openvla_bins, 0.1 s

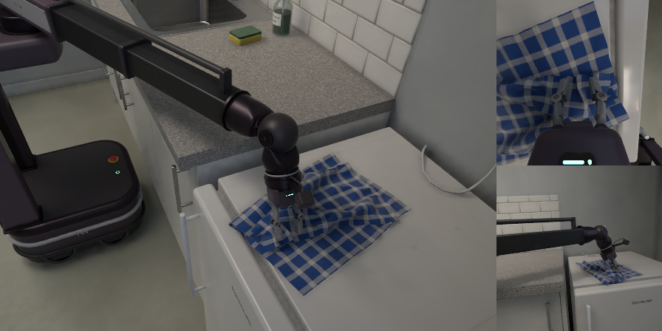R 78 127 751, 13 94 31, -93 22 -30, 30. Camera 1473, 3 -75 -66

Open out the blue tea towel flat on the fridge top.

128 130 129 134 126 130 110
